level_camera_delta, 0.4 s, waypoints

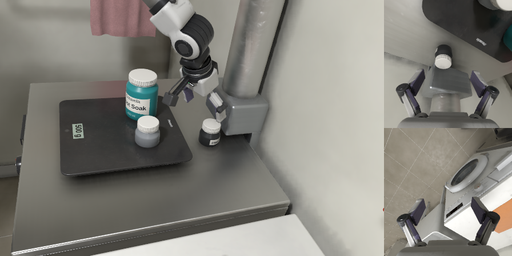R -270 379 -114, 0 100 0, 44 0 90, 96. L 91 422 678, 27 92 28, -72 0 70, 96. Camera 528, 8 58 81, 99 -14 0

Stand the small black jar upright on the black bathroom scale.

R499500500500500500500 L524519508502500498500
